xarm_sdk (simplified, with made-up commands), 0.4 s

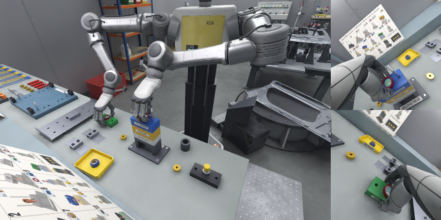R 499 -452 22, 0 0 -100, 97 -26 0, 49, tips 13 18 134, 25 83 135, 7 84 135, -11 83 131. L 618 -158 199, 0 0 -100, -97 25 0, 35, tips 14 -25 134, 26 -76 136, 6 -76 135, -12 -70 131. Base. Camera 1070 83 570, -78 -26 -57, -30 95 -4
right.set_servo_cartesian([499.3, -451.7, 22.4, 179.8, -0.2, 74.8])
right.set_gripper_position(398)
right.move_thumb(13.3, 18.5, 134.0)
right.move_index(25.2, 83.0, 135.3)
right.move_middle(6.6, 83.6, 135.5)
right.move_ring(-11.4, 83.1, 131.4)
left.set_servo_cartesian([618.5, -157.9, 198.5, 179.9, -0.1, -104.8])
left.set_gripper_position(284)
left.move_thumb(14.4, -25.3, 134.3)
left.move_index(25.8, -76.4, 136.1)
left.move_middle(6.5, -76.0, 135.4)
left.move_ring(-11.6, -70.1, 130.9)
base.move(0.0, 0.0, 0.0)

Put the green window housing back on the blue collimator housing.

right.set_servo_cartesian([498.6, -452.1, 22.2, 179.8, -0.2, 74.8])
right.set_gripper_position(252)
right.move_thumb(19.3, 67.5, 115.0)
right.move_index(22.4, 53.6, 127.3)
right.move_middle(5.9, 66.2, 131.2)
right.move_ring(-11.4, 76.1, 130.4)
left.set_servo_cartesian([619.1, -156.1, 237.9, 180.0, 0.0, -104.7])
left.set_gripper_position(509)
left.move_thumb(11.6, -10.7, 134.4)
left.move_index(25.0, -91.4, 136.1)
left.move_middle(6.5, -91.7, 135.4)
left.move_ring(-11.7, -91.1, 131.0)
base.move(-0.1, 0.2, 0.0)
